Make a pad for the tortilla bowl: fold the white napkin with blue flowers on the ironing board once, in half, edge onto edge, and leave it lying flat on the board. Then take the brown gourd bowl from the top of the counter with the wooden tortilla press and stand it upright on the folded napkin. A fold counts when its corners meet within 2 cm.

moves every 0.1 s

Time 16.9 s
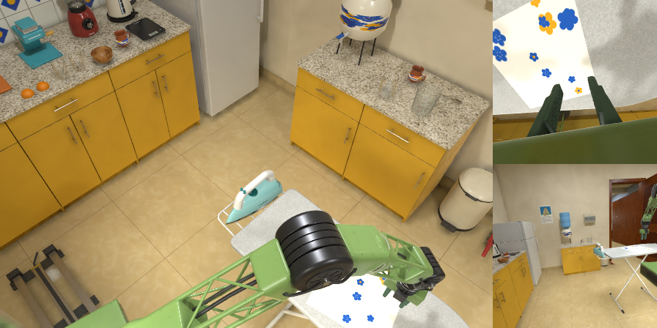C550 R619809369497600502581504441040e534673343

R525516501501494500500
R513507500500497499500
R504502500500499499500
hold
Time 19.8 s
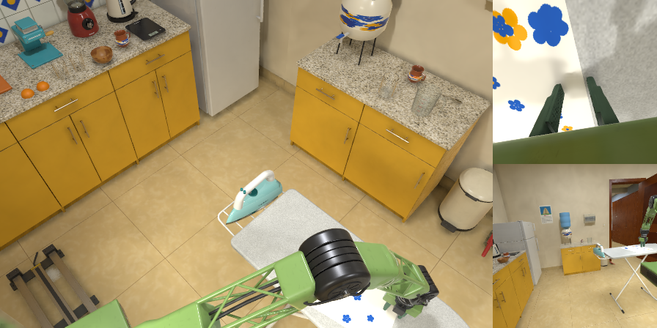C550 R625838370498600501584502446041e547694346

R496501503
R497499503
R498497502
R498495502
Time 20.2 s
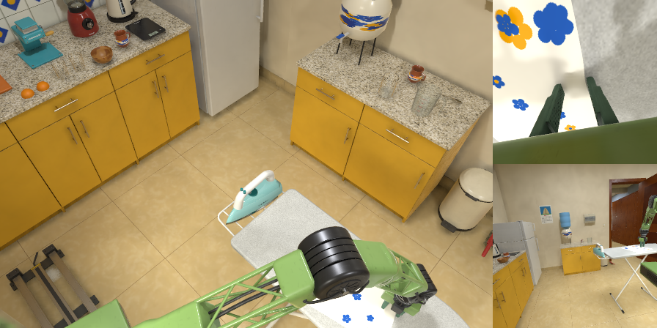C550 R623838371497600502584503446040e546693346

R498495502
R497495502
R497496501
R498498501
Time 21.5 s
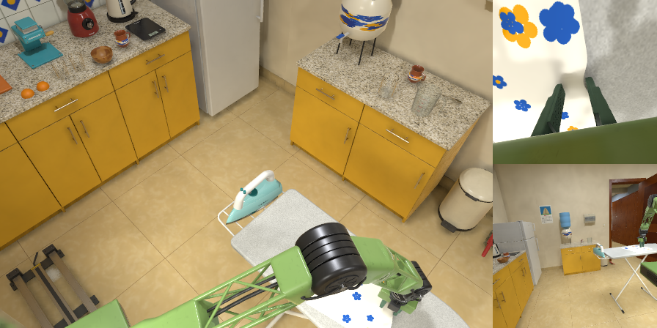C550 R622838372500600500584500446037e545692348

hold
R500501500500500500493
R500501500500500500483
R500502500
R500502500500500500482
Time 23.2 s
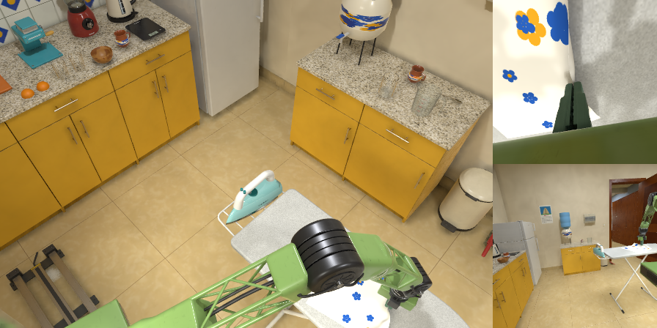C550 R620833373500600500584500446001e543688348

hold
hold
R500499500
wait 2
R496491503498500496500
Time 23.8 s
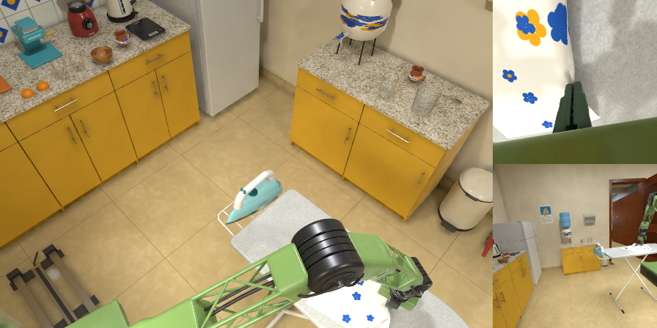C550 R620833372500600500584500446001e543688348

R491482506495500492500
R486477509494500491500
R486481510494500491500
R483484511493500491500
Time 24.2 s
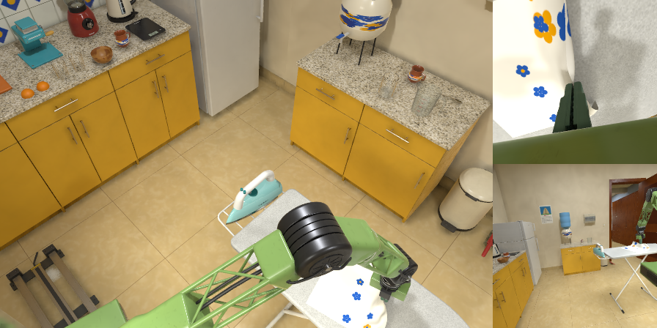C550 R615825376513599492583485447001e534677353

R481484513493500491500
R480488514494500491500
R478491514494500491500
R477493515493500491500
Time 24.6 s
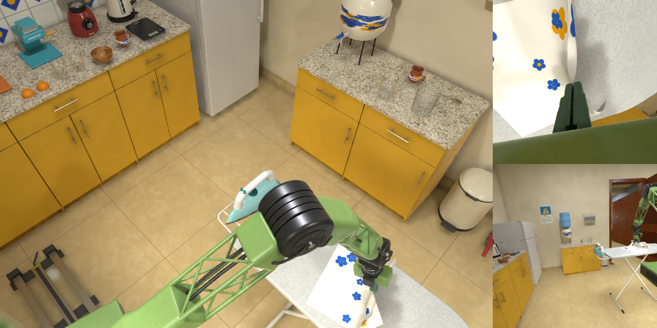C550 R606819381527595483580469449001e524669361

R477495516493500490500
R477499515494500490500
R477501515494500491500
R478503515494501491500
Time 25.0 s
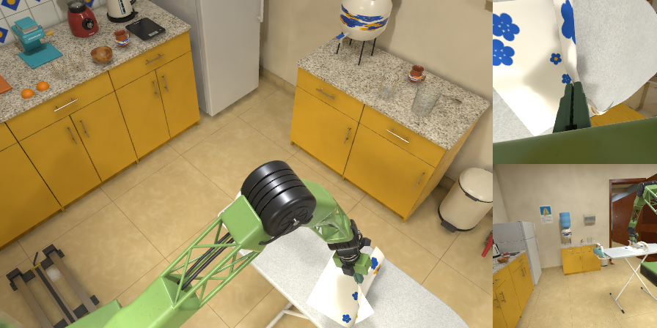C550 R596818388540588475574453453001e516666372

R479506515494501491500
R480509513493500491500
R482512512493500491500
R484515511494500491500
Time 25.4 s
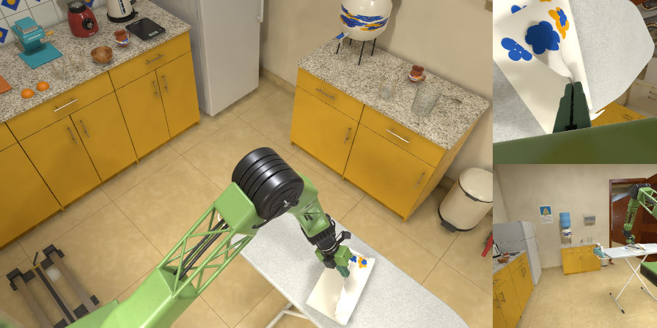C550 R587822394552579467567439458001e511670384

R486516509494500490500
R489517507494500490500
R491518506494500491500
R494519504495500494500
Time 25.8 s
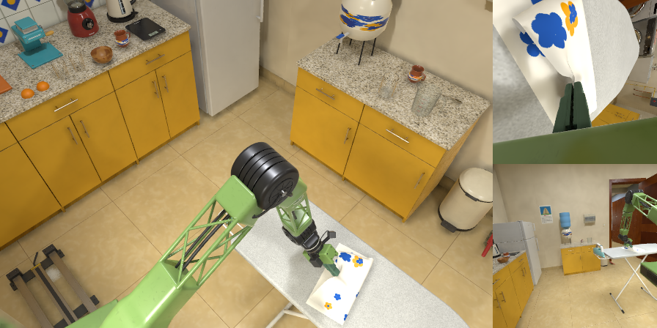C550 R582830397562568461557426463001e510679395

R496519502497500496500
R498512501
hold
hold
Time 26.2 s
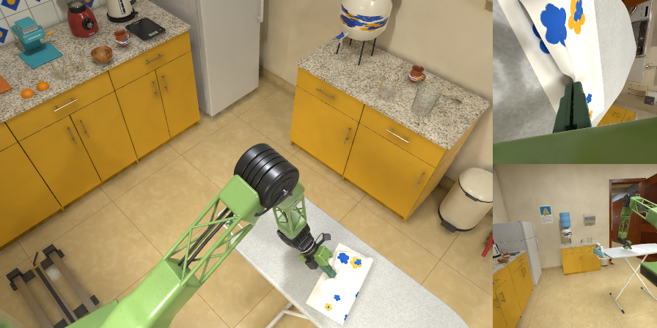C550 R580835398565564459554424465001e511684400

hold
hold
hold
hold
R498497501500500500515
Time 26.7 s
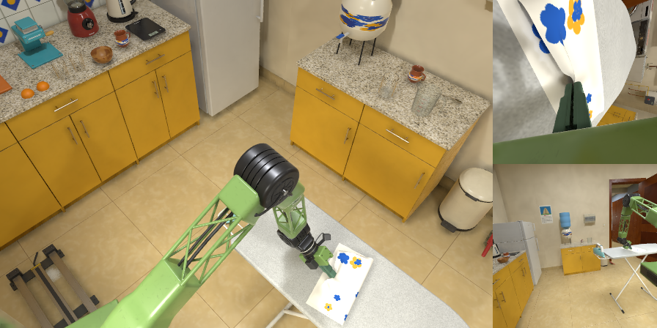C550 R580835398564565459554424465001e511684400

R495493503500500500521
R491489506501500502500
R488488507502500504500
R486488503505500507500
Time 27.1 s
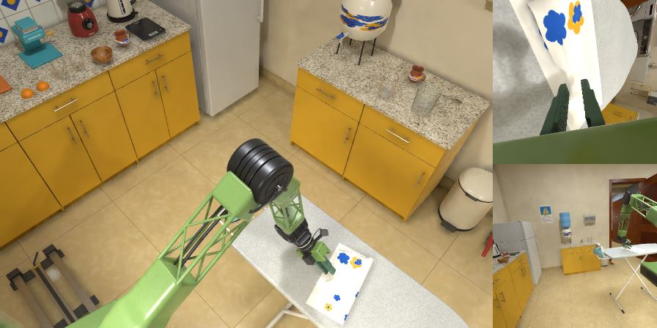C550 R577831400563567460557426464022e508679399

R485490499507500511496
R486492492508501514500
R489496489509500515492
R491498486510500515500
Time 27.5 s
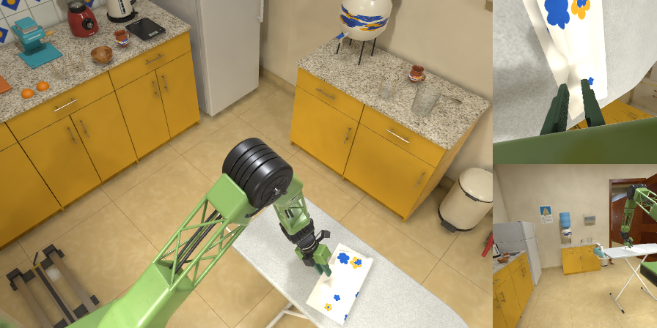C550 R571827398548582469569442456022e506669389

R491498484510500514488
R490499484510500514500
R491498485509500514489
R493498487508500513500
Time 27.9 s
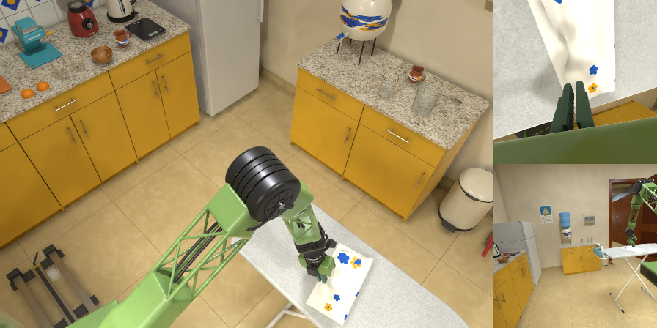C550 R567826391530593481579464450007e508662376

R494498489507500511500
R494498490506500509500
R494498490506500509500
R494498491506500509500
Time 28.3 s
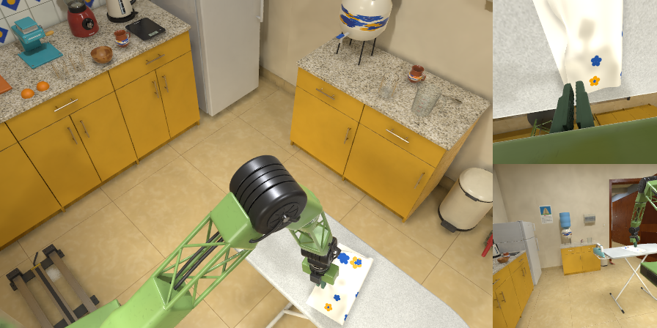C550 R564825386514599491583483447007e511659368

R494498491506500509503
R493498491505500509493
R494498491505500508500
R496498494505500506500
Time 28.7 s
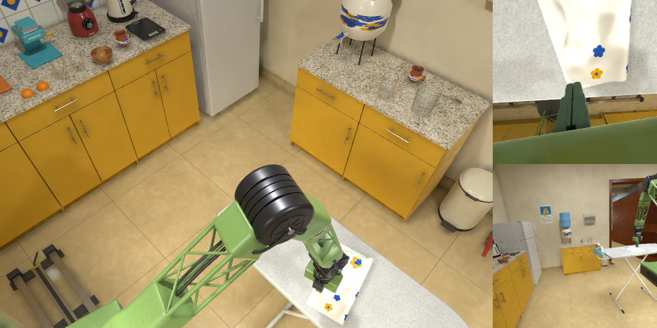C550 R561824382502600499584497446000e513658360

hold
hold
R499500501500500501500
hold
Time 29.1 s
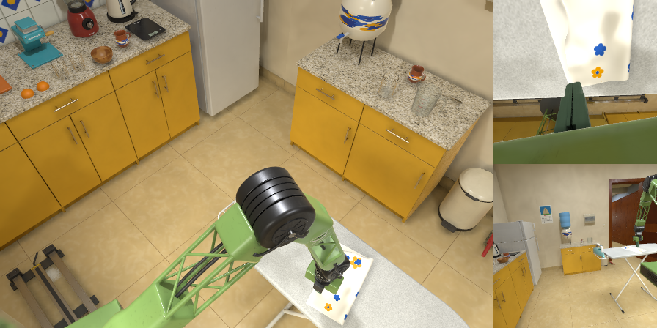C550 R561824382500600500584500446000e514658359

hold
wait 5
R504501511498500498500
R510502522497500495500
R514504533496500493500
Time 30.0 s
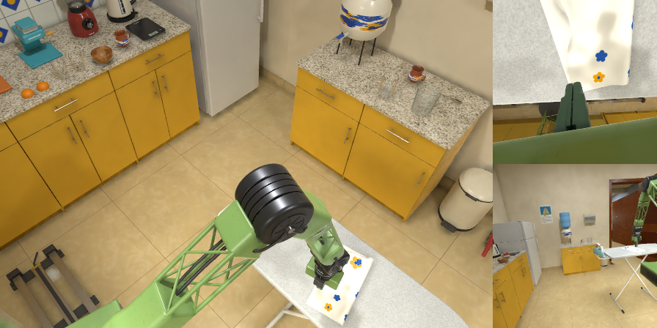C550 R562824385502600498584497446000e513659363

R518504539495500492500
R520504544494500491500
R520504545493500490500
R520503544493500489500
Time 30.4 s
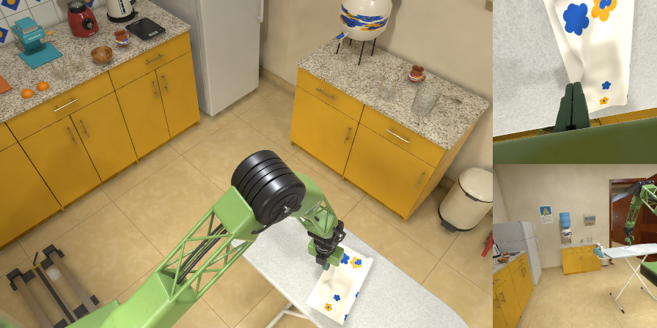C550 R570826403514599490583483447000e511665378

R520504545494500490500
R520503545494500490500
R520503544494500490500
R520503544494500490500
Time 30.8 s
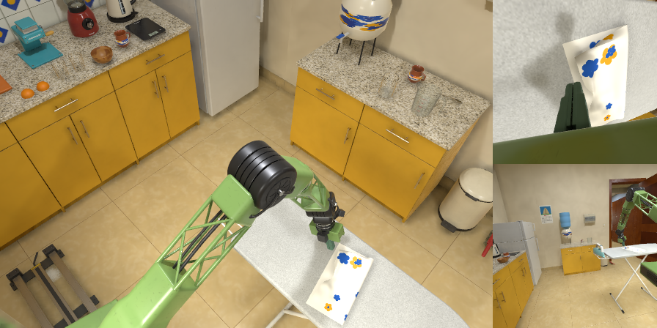C550 R580827425530593480578464450000e508675394

R519503542494500490500
R515502535495499492500
R512501526496500494500
R507500513498500496500
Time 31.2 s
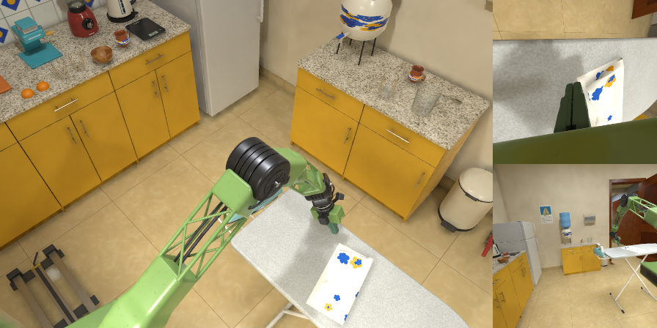C550 R586828439540588474574452453000e507685406

hold
hold
hold
R500501500
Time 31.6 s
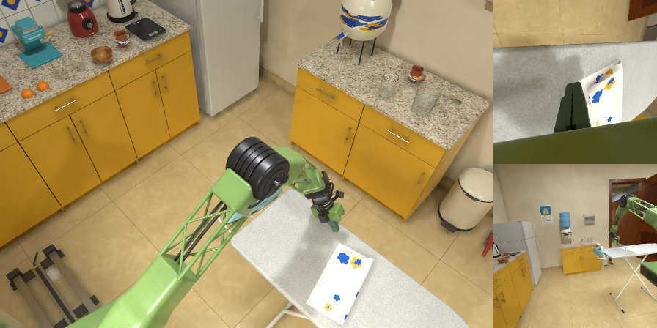C550 R587828442542587473573450453000e506686406

hold
R500500497499500499510
R499501492498500496507
R498501486496500493515
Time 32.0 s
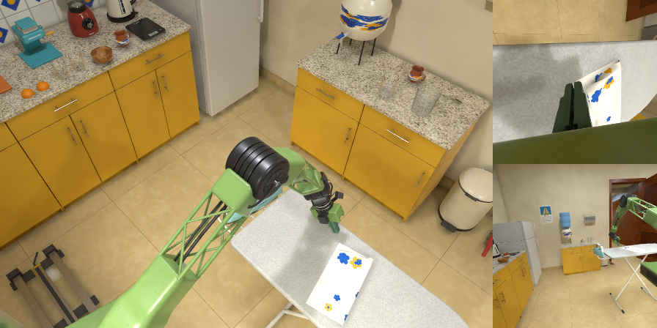C550 R587829440544585472571447454004e506685406

R497501481493500491500
R497501477492500489519
R496502475492500488500
R496501476492500487513
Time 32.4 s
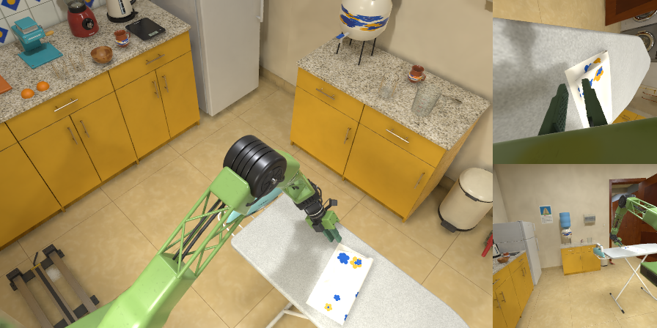C550 R585829430557574463562432460025e505686408

R496501477492500488500
R496501480493500490508
R497500484494500492500
R498500491496501494500
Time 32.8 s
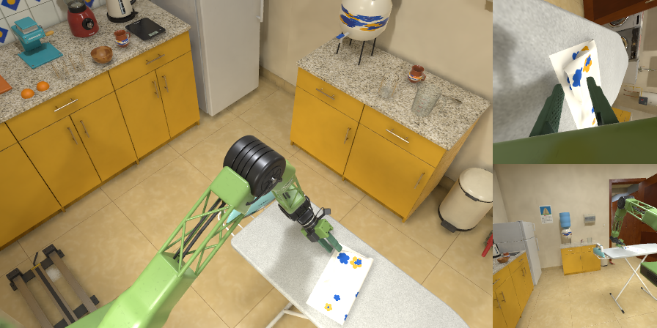C550 R584829422567561458551421467040e504689411

R499500496
hold
hold
hold
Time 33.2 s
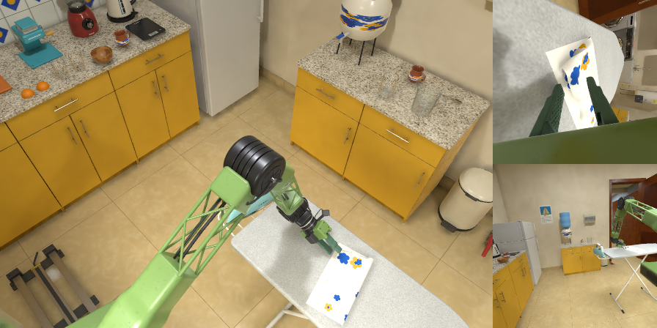C550 R584829420569557456548418469040e504689411

R502503500502500503495
R504506501504500506486
R506508501506500509500
R506509502507500511492
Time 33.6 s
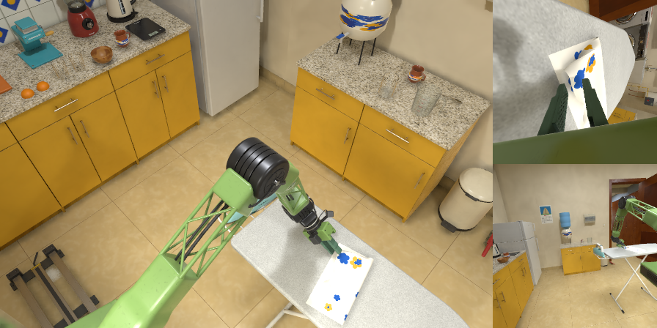C550 R586832421562567459556426464024e506688409

R507506501506499509500
R506504500504499505500
R505503498
R506501496
